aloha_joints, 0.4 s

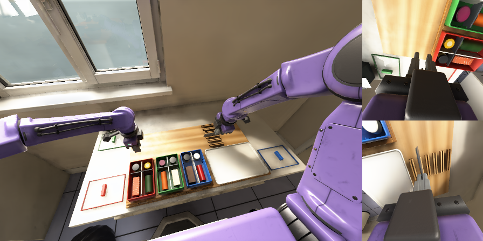R joints 156 6 -5 122 5 -25 -90, 474 -288 127, 23 1 -97, 97 0 23, 2. L joints 119 34 54 107 -49 -79 -6, 475 130 110, 1 1 -100, -100 0 -1, 20. Torso joints 720. Base. Camera 128 -17 636, 67 -14 -73, -21 -98 0
[2.074, 0.593, 0.946, 1.866, -0.861, -1.375, -0.106, 0.21, 2.731, 0.096, -0.093, 2.121, 0.081, -0.432, -1.564, 0.02, 0.720, 0.000, 0.000, 0.000]

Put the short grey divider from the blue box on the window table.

[2.111, 0.481, 0.988, 1.977, -0.849, -1.330, 0.076, 0.21, 2.591, 0.473, -0.206, 1.867, -0.146, -0.143, -1.858, 0.00, 0.719, 0.000, 0.000, 0.000]
